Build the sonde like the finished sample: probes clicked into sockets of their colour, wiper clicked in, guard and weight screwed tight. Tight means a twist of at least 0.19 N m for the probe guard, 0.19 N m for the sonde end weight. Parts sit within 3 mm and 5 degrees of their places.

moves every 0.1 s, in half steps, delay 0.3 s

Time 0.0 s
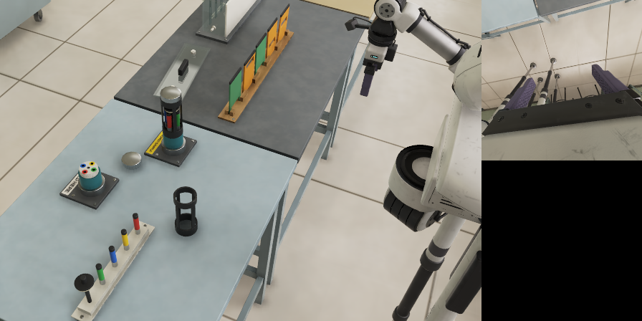C546 R600728546500600500538500593110e669711506

hold
R500494500
R500480500e500482500
R500464500e500464500
R500452500e500452500
R500450500e499452502
R500452500e500454500
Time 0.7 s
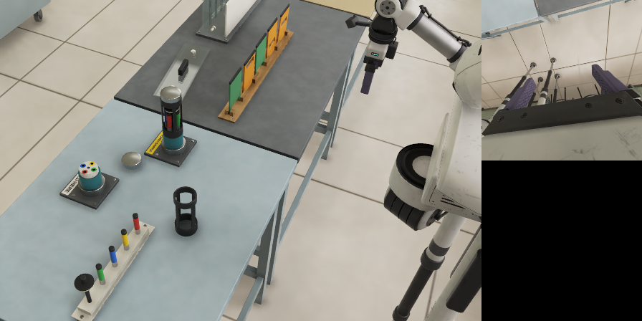C546 R600724546500600500538500593110e669707506

R500464500e503460499
R500482500e503476499
hold
hold
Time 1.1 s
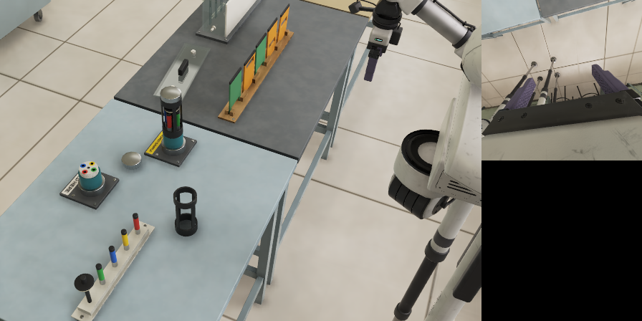C546 R600714546500600500538500593110e669697506

hold
hold
hold
B505503500
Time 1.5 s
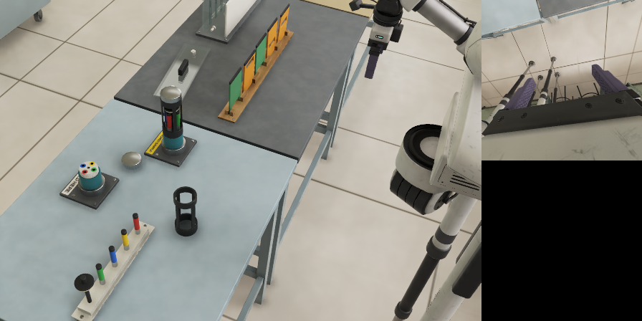C546 R600714546500600500538500593110e669696506

B515508500
B527516500
B538522500
B546527501
B552530501
